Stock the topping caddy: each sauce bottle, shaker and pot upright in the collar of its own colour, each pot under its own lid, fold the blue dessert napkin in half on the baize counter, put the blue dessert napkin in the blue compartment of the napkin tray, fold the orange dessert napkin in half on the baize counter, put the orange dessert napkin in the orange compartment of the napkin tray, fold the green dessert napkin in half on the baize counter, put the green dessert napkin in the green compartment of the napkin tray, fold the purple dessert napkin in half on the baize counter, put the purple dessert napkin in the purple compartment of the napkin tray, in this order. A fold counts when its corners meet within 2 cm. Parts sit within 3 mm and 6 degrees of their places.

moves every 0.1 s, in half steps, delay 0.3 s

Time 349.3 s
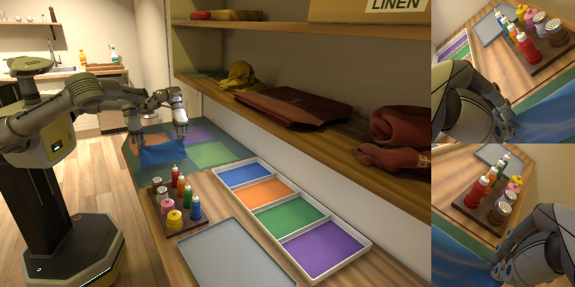C527 R410640506501600499548499412000t518545635i525559635m506555636r489547560e388557451 L455639531500600499453501588000t518455633i525439635m507440635r489454560e389624611

Rt502518493 Lt501487495
Rt502518493 Lt501487495
Rt502518493 Lt501487495
Rt502518493 Lt501487495
Rt502518493 Lt501487495
Rt502518493 Lt501487495
Rt502518493 Lt501487495
Rt502518493 Lt501487495
Rt502518493 Lt501487495
Rt502518493 Lt501487495
Rt502518493 Lt501487495
Rt502518493 Lt501487495
Rt502518493 Lt501487495
Rt502518493 Lt501487495
Rt502518493 Lt501487495
Rt502518493 Lt501487495
Rt502518493 Lt501487495
Rt502518493 Lt501487495
Rt502518493 Lt501487495
Rt502518493 Lt501487495
Rt502518493 Lt501487495
Rt502518493 Lt501487495
Rt502518493 Lt501487495
Rt502518493 Lt501487495
Rt502518493 Lt501487495
Rt502518493 Lt501487495
Rt502518493 Lt501487495
Rt502518493 Lt501487495
Rt502518493 Lt501487495
Rt502518493 Lt501487495
Rt502518493 Lt501487495
Rt502518493 Lt501487495
Rt502518493 Lt501487495
Rt502518493 Lt501487495
Rt502518493 Lt501487495
Rt502518493 Lt501487495
Rt502518493 Lt501487495
Rt502518493 Lt501487495
Rt502518493 Lt501487495
Rt502518493 Lt501487495
Rt502518493 Lt501487495
Rt502518493 Lt501487495
Rt502518493 Lt501487495
Rt502518493 Lt501487495
Rt502518493 Lt501487495
Rt502518493 Lt501487495
Rt502518493 Lt501487495
Rt502518493 Lt501487495
Rt502518493 Lt501487495
Rt502518493 Lt501487495
Rt502518493 Lt501487495
Rt502518493 L498498496t501487495
R500500494t502518493 L501500492t501487495
R503502488t502518493 L503502488t501487495
R507504482t502518493 L507504484t501487495
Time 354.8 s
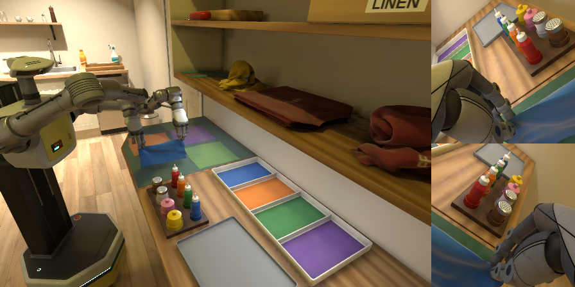C527 R410640506501600499548499412000t518545635i525559635m506555636r489547560e388557451 L455639531500600499453501588000t518455633i525439635m507440635r489454560e389624611

R509504477t502518493 L509506477500498500500t501487495
R510506475500500502500t502518493 L510508475t501487495
R510506475t502518493 L508510475t501487495
R507508482t502518493 L505512482t501487495
R499510492t502518493 L501512490t501487495
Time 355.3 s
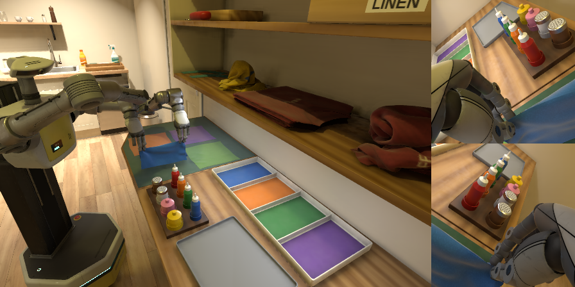C527 R413641502500600499548499412000t518545635i525559635m506555636r489547560e389558448 L458641527500600499452501588000t518455633i525439635m507440635r489454560e391624607

R492512506t502518493 L496514502t501487495
R487510517t502518493 L491514511500500500500t501487495
R485508521t502518493 L487510519t501487495
R485508523t502518493 L485506523t501487495
R488506525t502518493 L485506523t501487495
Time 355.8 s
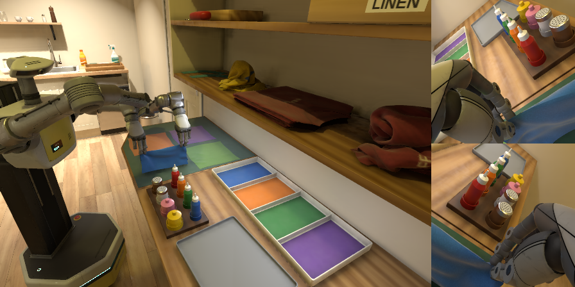C527 R413644501500600499548499412000t518545635i525559635m506555636r489547560e390560448 L458645525499600499452501588000t518455633i525439635m507440635r489454560e391626606

R488504525t502518493 L485506523t501487495
R485504523502500500500t502518493 L485504523t501487495
R483506523t502518493 L483506523t501487495
R485508523t502518493 L484506525t501487495
R485510523t502518493 L483508523t501487495
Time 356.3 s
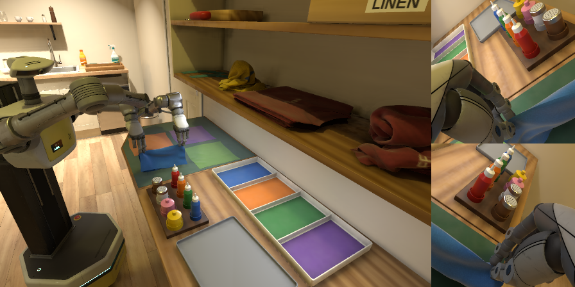C527 R410646508500600499548499412000t518545635i525559635m506555636r489547560e390561454 L455647532500600499452501588000t518455633i525439635m507441635r489454560e387628612

R485514521t502518493 L485512521t501487495
R485516519t502518493 L487514519t501487495
R487518517t502518493 L487516517t501487495
R487518517t502518493 L487518517t501487495
R487520517t502518493 L487518517t501487495
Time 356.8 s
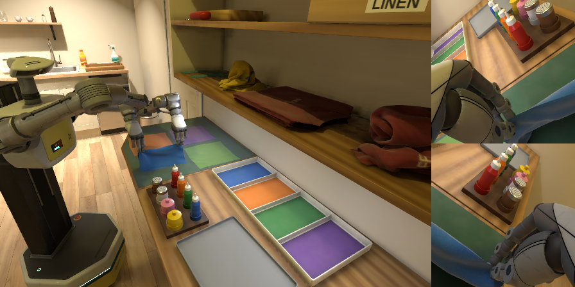C527 R406649514500600499548499412000t518545635i525559635m506555636r489547560e391564460 L451650538500600499452501588000t518455633i525439635m507441635r489454560e383631618

R489520515t502518493 L489518517t501487495
R489520515t502518493 L489518517t501487495
R489520513t502518493 L489520517t501487495
R489522513t502518493 L489520517t501487495
R491522513t502518493 L491518515t501487495
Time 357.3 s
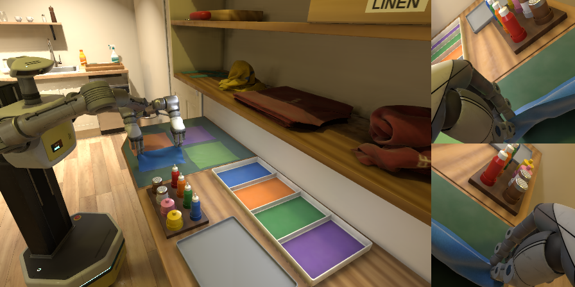C527 R403655519500600499548500412000t518545635i525559635m506555636r489547560e392568466 L449655543500600499452501588000t518455633i525439635m507441635r489454560e379634623

R491520511t502518493 L491516511t501487495
R493516508t502518493 L492514506t501487495
R494510504t502518493 L494510504t501487495
R496504502t502518493 L494506502t501487495
Rt502518493 L496502500t501487495
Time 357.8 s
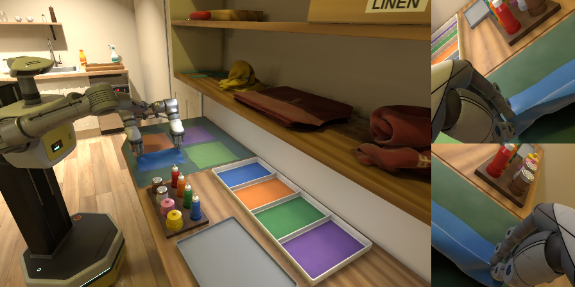C527 R401661522500600499548500412000t518545635i525559635m506555636r489547560e392572470 L446661547499600499452501588000t518455633i525439635m507440635r489454560e375636626

Rt502518493 Lt501487495
Rt502518493 Lt501487495
Rt502518493 Lt501487495
Rt502518493 Lt501487495
Rt502518493 Lt501487495
Rt502518493 Lt501487495
Rt502518493 Lt501487495
Rt502518493 Lt501487495
Rt502518493 Lt501487495
Rt502518493 Lt501487495
Rt502518493 Lt501487495
R496500500t502518493 L496498500t501487495
R496502500t502518493 L494500504t501487495
R496504502t502518493 L493500508t501487495
R494508504t502518493 L491502513t501487495
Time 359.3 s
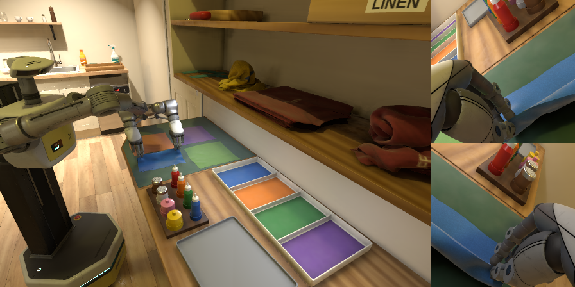C527 R401661523500600500548500412000t518545635i525559635m506555636r489547560e392572471 L446662547499600499452501588000t518455633i525439635m507440635r489454560e374637627

R494510506t502518493 L489504513t501487495
R494510506t502518493 L487506515t501487495
R494510506498498498500t502518493 L487506515t501487495
R492510506t502518493 L487506515t501487495
R492510506t502518493 L487508515t501487495
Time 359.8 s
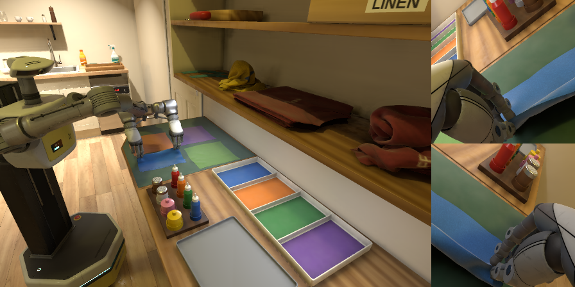C527 R400663524500600499548500412000t518545635i525559635m506555636r489547560e392574473 L444663550500600499452501588000t518455633i525439635m507440635r489454560e371637630

R494510504t502518493 L489510513t501487495
R494512504t502518493 L491510511t501487495
R494512504t502518493 L491512511t501487495
R494512504t502518493 L491512511t501487495
R494508504t502518493 L493510508t501487495
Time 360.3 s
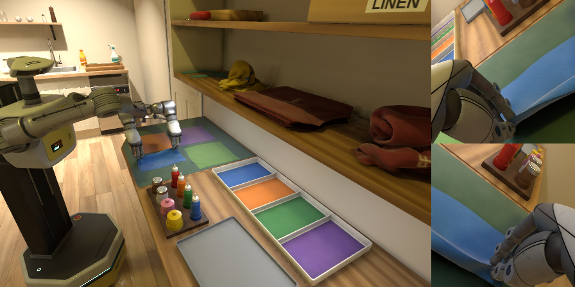C527 R399667526501600498548498412000t518545635i525559635m506555636r489547560e392576476 L442666555500600499452501588000t518455633i525439635m507440635r489454560e367638633

R496506502t502518493 L496508506t501487495
R496504500t502518493 L496506504t501487495
Rt502518493 Lt501487495
Rt502518493 Lt501487495
Rt502518493 L498498498t501487495
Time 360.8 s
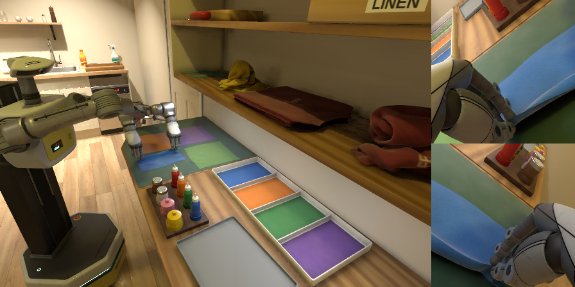C527 R398669528501600498548498412000t518545635i525559635m506555636r489547560e392578478 L440669557500600499452501588000t518455633i525439635m507440635r489454560e365640634

Rt502518493 Lt501487495
Rt502518493 Lt501487495
R498500500t502518493 L498500498t501487495
R498502500t502518493e498500504 L498504500t501487495
R496506502502502500500t502518493e498504506 L498508502t501487495
R496510502t502518493 L498512502t501487495
R496508502t502518493 L498510502t501487495
R498504502t502518493 L498508500t501487495
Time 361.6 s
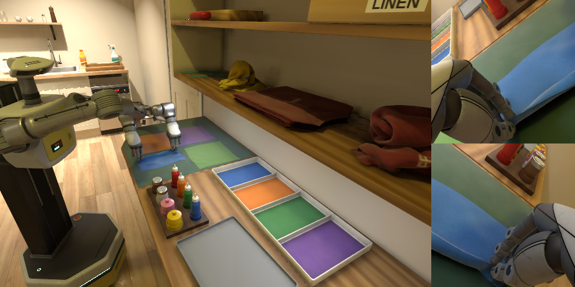C527 R398670528501600499548498412000t518545635i525559635m506555636r489547560e392578479 L440670558499600499452501588000t518455633i525439635m507440635r489454560e365640635

Rt502518493 L498502498502500498500t501487495
Rt502518493 L498500498t501487495
R498500498t502518493 Lt501487495
Rt502518493 Lt501487495
Rt502518493 Lt501487495
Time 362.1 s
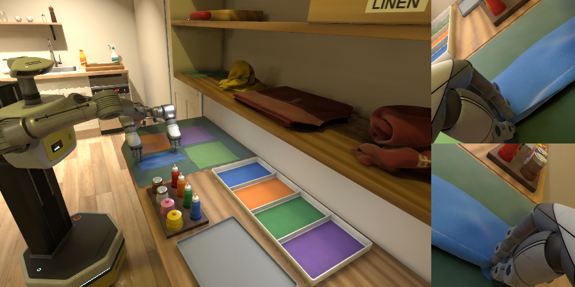C527 R398672529500600499548499412000t518545635i525559635m506555636r489547560e392579480 L440672558500600499452501588000t518455633i525439635m507441635r489454560e364641635

Rt501513495i499496498m500494496r500499501 Lt500492496i499505498m500504497r500500501
Rt499497498i500506499m501507498r500498505 Lt498505500i500495500m500494500r500502505
Rt497483499i500515500m501520500r500498508 Lt497517501i500486500m500485500r500500507
Rt497479500i500516500m501520500r500500507 Lt497520502i501484501m500483501r500502509
Rt497482501i500512501m500515501r500499506 Lm500488501r500501506
Rr500499504 Lr500502504
Li500499500m500499500
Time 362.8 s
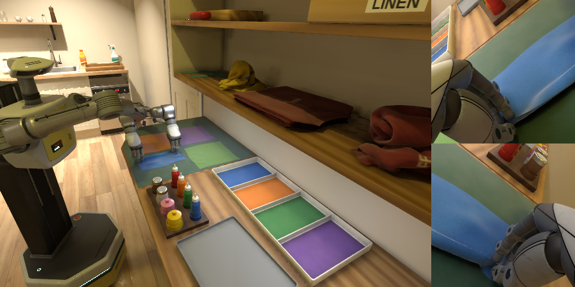C527 R398672529500600499548499412015t516537634i525569635m507567635r489544567e392579480 L440672558500600500452500588017t516464634i525431635m507431635r489455566e364641635

hold
R498498498
Rt500501500
hold
R498496498 L498496498
R498494498 L496494498
R496492500 L496492500
R496488502 L496486500
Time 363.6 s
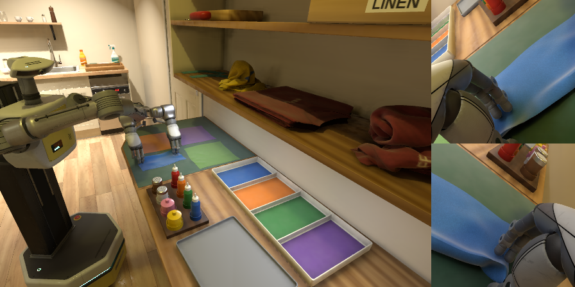C527 R398672529500600499548499412036t514525634i525577636m507577636r489544571e392579480 L440672558500600500452500588036t514475634i526423636m507423635r489457571e364641635

R496482502 L498480500
R498476500 L498474500
R498470498 L496468500
R498472498 L496470498
R498478498 L498476498
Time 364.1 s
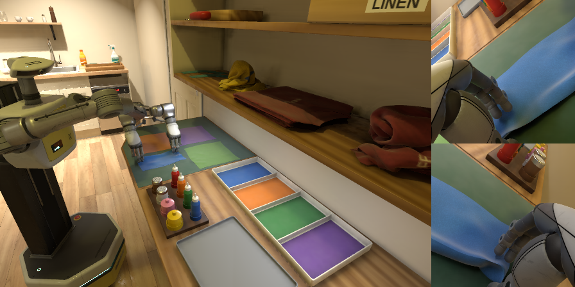C527 R398669530501600499548499412036t514525634i525577636m507577636r489544571e391577480 L440669559500600499452501588036t514475634i526423636m507423635r489457571e364639635

R498486498 L498486498
hold
L498496498
hold
hold
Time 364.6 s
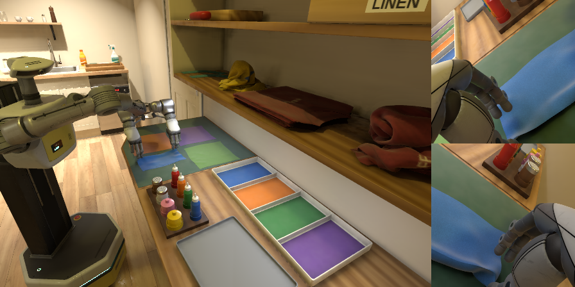C527 R398664530501600499548499412036t514525634i525577636m507577636r489544571e391574479 L439664559500600500452500588036t514475634i526423636m507423635r489457571e365637636

R498494498 L498492498
R498486498 L500486498
R498476498 L500476498
R500468498 L498470498
R500468498 L496468498
R498472500 L496470498
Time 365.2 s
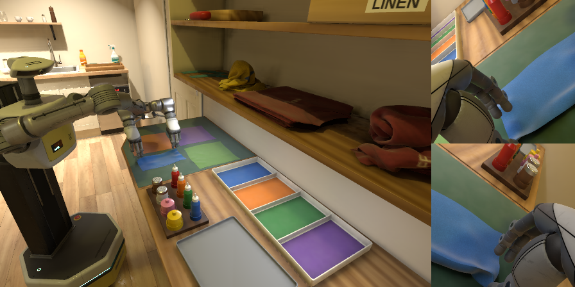C527 R398661530500600499548499412036t514525634i525577636m507577636r489544571e390573478 L440662559500600499452501588036t514475634i526423636m507423635r489457571e366636636

R498482500 L496478498
R498490498
hold
hold
R500506498500498500500 L500506498498498500500
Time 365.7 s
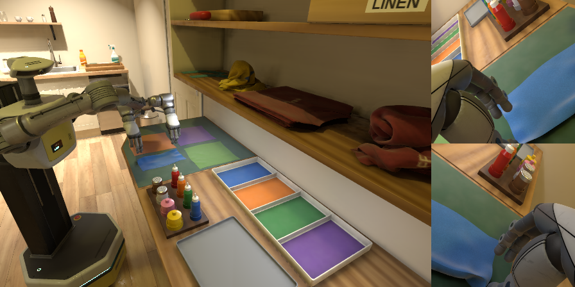C527 R398656530500600499548499412036t514525634i525577636m507577636r489544571e389569477 L439656559500600500452501588036t514475634i526423636m507423635r489457571e367633636

R500512498 L502512498498496500500
R500520496500494500500 L504520498498494500500
R502526496500492500500 L504526498500494498500
R502530496498492500500 L504530498500492498500
R504532498498492498500 L504532496498492498500
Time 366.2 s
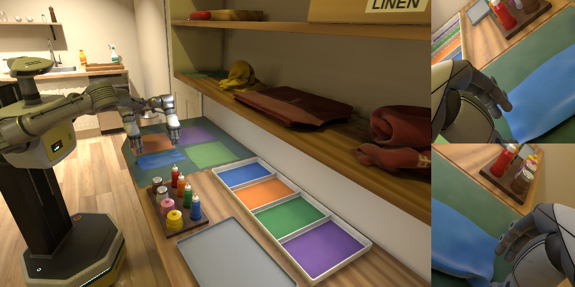C527 R398658529500600499549499413036t514525634i525577636m507577636r489544571e390570477 L440658559500600498450502586036t514475634i526423636m507423635r489457571e366634636

R504534498498492498500 L504532496498492500500
R502534496500492500500 L504534498498492500500
R500530496 L502530496
R498526496 L500526496500498498500
R498518498500500498500 L498518496
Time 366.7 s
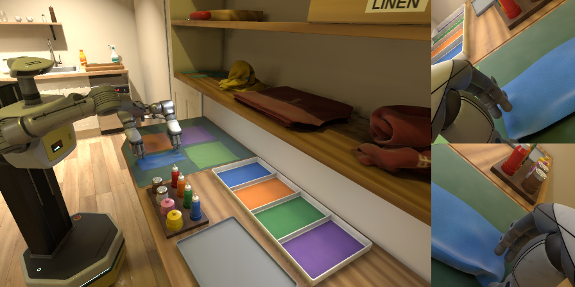C527 R399667529501600498556498417036t514525634i525577636m507577636r489544571e391576479 L442667558500600497444503583036t514475634i526423636m507423635r489457571e364640635

R498512498 L498510498
L498502498
hold
hold
R498498498 L498498498
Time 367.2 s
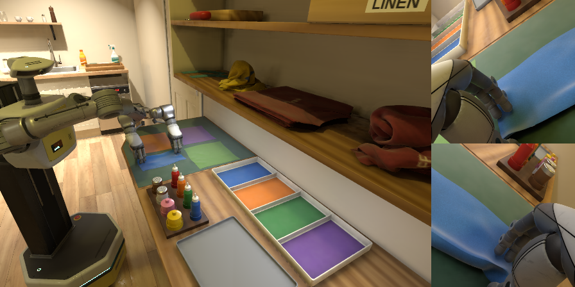C527 R399672529501600498556497417036t514525634i525577636m507577636r489544571e392578480 L442672558501600497443503582036t514475634i526423636m507423635r489457571e363643635

R498500498 L498500498
R498502498 L498502498
R498502498 L498502498
R498502498 L498502498
hold
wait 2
